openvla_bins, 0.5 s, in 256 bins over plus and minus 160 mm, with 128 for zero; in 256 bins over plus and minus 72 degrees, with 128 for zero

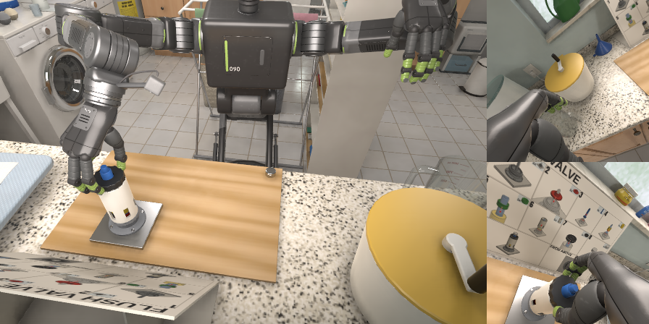R -257 26 538, -1 73 69, -43 62 -66, 49, tips 15 16 124, 24 79 125, 6 81 125, -10 40 58, -21 39 52. L 323 -207 591, -1 73 69, 3 -69 73, 96, tips 15 12 123, 21 -106 124, 4 -106 125, -13 -107 122, -28 -104 102. Camera 555, 1 -73 -68

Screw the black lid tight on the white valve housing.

128 129 128 127 187 184 90 127 115 134 129 136 130 128 136 130 128 129 128 128 129 127 129 128 128 128 128 128 255 128 128 128 128 128 128 128 128 128 128 128 128 128 128 128
